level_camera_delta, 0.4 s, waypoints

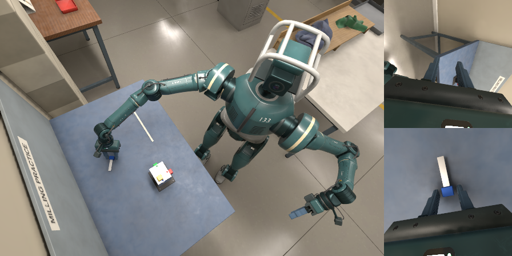R -335 1072 328, 1 95 -30, -100 1 1, 40. L 521 883 37, -64 69 -33, -65 -72 -22, 38. Base. Camera 1092, 8 90 44, 100 -9 0

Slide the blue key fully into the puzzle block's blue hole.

R500500501501499501460 L501500500 B500500500
